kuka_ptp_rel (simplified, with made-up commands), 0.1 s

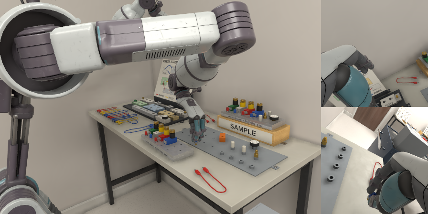R joints 110 33 -120 108 -89 103 2, 551 -207 950, -8 -4 -100, -33 -94 6, 2, tips 21 47 153, 34 69 154, 9 69 154. L joints 91 35 -45 102 52 -105 45, 752 159 1326, 0 0 -100, -100 0 0, 119, tips 22 14 152, 30 -130 154, 6 -130 154. Torso joints 534. Camera -125 -869 1372, 58 76 -29, 78 -62 -7

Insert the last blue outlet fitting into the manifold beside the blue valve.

R: PTP_REL {A1 -0.68, A2 -2.19, A3 0.76, A4 0.33, A5 1.30, A6 0.02, A7 2.58}
R: GRIP(0.3)
L: PTP_REL {A1 -0.09, A2 -0.01, A3 -0.04, A4 0.00, A5 -0.02, A6 0.03, A7 0.02}
